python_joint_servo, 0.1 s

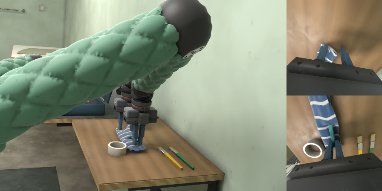R joints 121 12 -120 103 -62 62 170, 693 134 36, 0 0 -100, 100 -7 0, 9. L joints 92 58 -88 111 91 -94 -43, 727 326 15, 0 0 -100, 99 -11 0, 40. Torso joints 482. Camera 215 -846 476, 43 87 -24, 90 -41 11
right.servo_j([2.117, 0.207, -2.098, 1.790, -1.089, 1.091, 2.965])
right.gripper.move(0.009)
left.servo_j([1.613, 1.009, -1.544, 1.936, 1.596, -1.634, -0.755])
left.gripper.move(0.040)
torso.move(0.482)

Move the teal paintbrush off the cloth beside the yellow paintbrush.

right.servo_j([2.122, 0.221, -2.101, 1.801, -1.090, 1.093, 2.960])
left.servo_j([1.612, 1.010, -1.545, 1.938, 1.591, -1.631, -0.755])
